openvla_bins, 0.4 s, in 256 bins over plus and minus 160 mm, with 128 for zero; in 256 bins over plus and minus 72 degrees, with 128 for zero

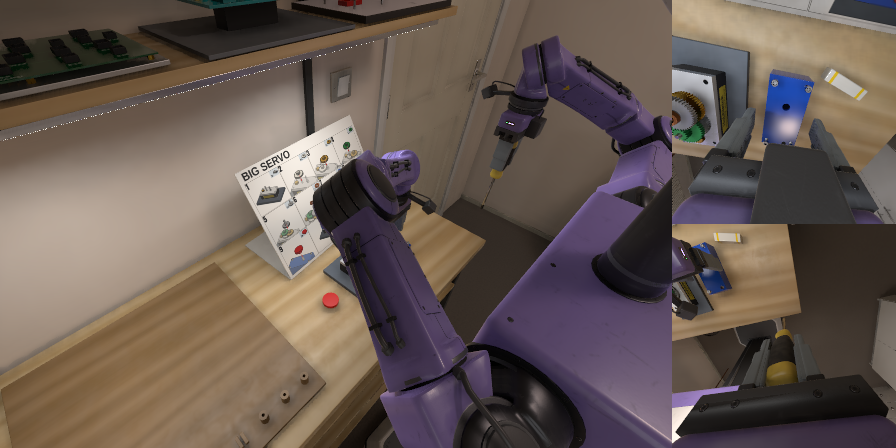R 384 -145 723, -1 73 68, 73 -46 50, 30. L 145 27 851, 0 73 68, 67 -51 55, 78. Base. Camera 1523, 1 -73 -68

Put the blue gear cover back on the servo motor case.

128 128 128 128 128 128 55 128 140 139 128 128 128 213 128 128 128
